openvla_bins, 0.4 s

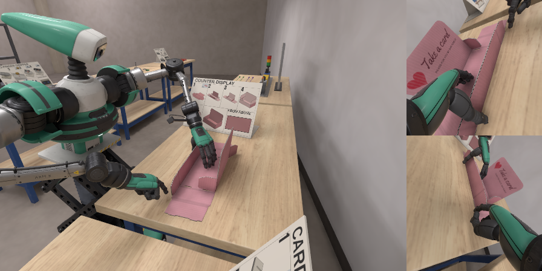R -167 215 677, 15 91 39, 78 -35 52, 0, tips 33 78 95, 28 109 121, 5 40 64, -10 37 59, -22 37 55. L -13 101 914, 2 90 44, -49 -37 79, 96, tips 16 8 123, 21 -106 124, 4 -107 125, -13 -107 122, -28 -103 103. Base. Camera 497, -1 -90 -43

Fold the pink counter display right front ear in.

159 124 125 127 110 127 0 128 128 128 128 128 128 128 128 128 128 128 128 128 128 128 128 128 128 128 128 128 224 128 128 128 128 128 128 128 128 128 128 128 128 128 128 128 128 128 128
